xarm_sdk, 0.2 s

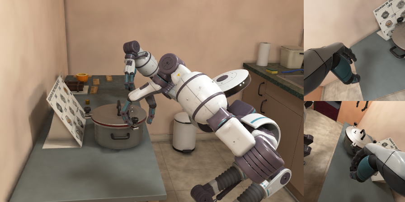R 466 -568 191, 0 -1 -100, 56 83 -1, 25, tips 22 36 153, 33 81 154, 8 82 154. L 701 117 278, 0 0 -100, -97 26 0, 55, tips 21 -20 153, 33 -96 154, 9 -96 154. Base. Camera 1144 1121 762, -41 -84 -34, -90 43 4
right.set_servo_cartesian([466.2, -568.3, 191.2, -179.6, 0.2, 145.7])
right.set_gripper_position(180)
right.move_thumb(21.8, 36.0, 152.8)
right.move_index(33.3, 81.1, 154.3)
right.move_middle(8.3, 82.1, 154.2)
left.set_servo_cartesian([700.5, 117.1, 278.3, 179.9, 0.0, -104.9])
left.set_gripper_position(396)
left.move_thumb(21.0, -20.0, 153.1)
left.move_index(33.4, -95.5, 154.3)
left.move_middle(9.3, -96.0, 154.3)
base.move(0.0, 0.0, 0.0)

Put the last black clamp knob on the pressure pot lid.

right.set_servo_cartesian([486.0, -518.3, 208.0, -179.9, -0.2, 155.5])
right.set_gripper_position(77)
right.move_thumb(23.9, 57.1, 146.7)
right.move_index(31.8, 70.1, 151.4)
right.move_middle(8.0, 71.0, 150.3)
left.set_servo_cartesian([700.3, 117.3, 278.5, 179.9, -0.1, -104.9])
left.set_gripper_position(397)
left.move_thumb(21.1, -19.7, 153.2)
left.move_index(33.4, -95.6, 154.3)
left.move_middle(9.3, -96.1, 154.3)
base.move(0.1, 0.0, 0.0)
